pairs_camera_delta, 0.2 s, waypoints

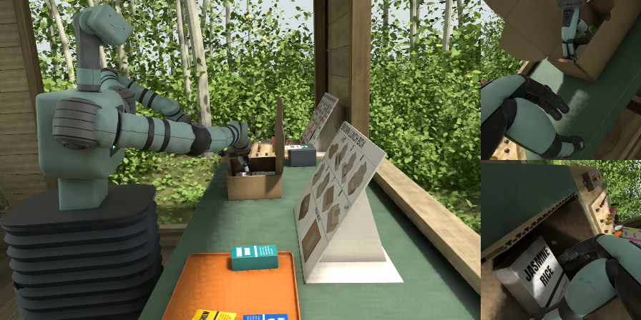R 33 48 1467, 31 92 23, 0 -24 97, 68, tips 13 -1 105, 17 80 105, 4 80 105. L -167 -52 1621, 22 96 17, -92 14 37, 32, tips 13 -17 105, 17 -62 106, 4 -62 105. Base. Camera 434, -6 -97 -24

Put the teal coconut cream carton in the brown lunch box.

R: position x=-3 y=-42 z=-10 rotation rx=+0.0 ry=+0.0 rz=+0.0 grip=+1 thumb thumb_x=+0 thumb_y=+0 thumb_z=+0 middle middle_x=+0 middle_y=+0 middle_z=+0 | L: position x=+0 y=+0 z=+0 thumb thumb_x=+0 thumb_y=-1 thumb_z=+0 index index_x=+0 index_y=+0 index_z=+0 middle middle_x=+0 middle_y=+0 middle_z=+1
